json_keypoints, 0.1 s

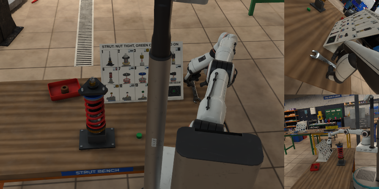R 768 0 729, 0 -3 -100, -17 98 -3, 12, tips 24 43 154, 25 90 156, 9 61 103, -14 57 92, -30 56 83. Base. Camera -739 114 1861, 77 9 -63, 14 -99 2
{"arm": {"points": [768.0, 4.2, 848.8, 770.7, -15.4, 729.4, 765.2, 15.9, 728.4], "thumb": [24.1, 42.6, 154.0], "index": [24.7, 89.9, 156.3], "middle": [9.1, 61.4, 102.7], "ring": [-14.0, 57.0, 92.0], "little": [-30.3, 55.9, 83.1]}, "base": [0.0, 0.0, 0.000]}

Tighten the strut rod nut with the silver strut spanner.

{"arm": {"points": [764.6, 13.6, 827.9, 767.7, -6.4, 708.5, 762.0, 26.1, 707.5], "thumb": [24.1, 41.9, 154.7], "index": [24.7, 91.2, 156.9], "middle": [9.0, 61.8, 104.6], "ring": [-14.1, 57.3, 93.5], "little": [-30.2, 56.1, 84.7]}, "base": [0.1, -0.3, 0.000]}
